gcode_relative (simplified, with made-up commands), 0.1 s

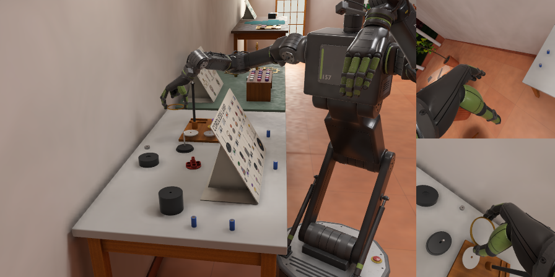R 345 -602 173, -1 -1 -100, 50 -86 0, 71, tips 15 4 124, 23 89 125, 6 91 125, -10 42 56, -22 42 51. L 549 215 436, 0 0 -100, -100 0 0, 96, tips 15 12 123, 21 -106 124, 4 -106 125, -13 -107 122, -28 -104 102. Base. Camera 1483 538 708, -70 -59 -40, -64 77 -3

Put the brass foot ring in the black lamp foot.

T1 G91 G1 X9.2 Y17.8 Z-10.2 A0.0 B0.7 C-0.1 S56.2
